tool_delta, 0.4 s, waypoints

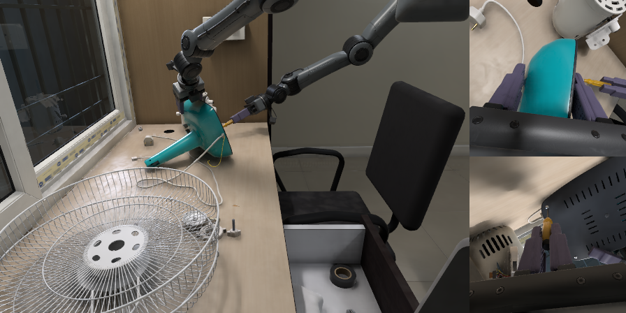R -13 390 1268, -84 38 -38, 26 -32 -91, 12. L -171 295 1145, -12 76 64, 84 -26 47, 60. Base. Camera 461, -1 40 92, 100 3 0

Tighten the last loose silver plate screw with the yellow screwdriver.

R501501499500501400488 L491506508495499499464 B500500500
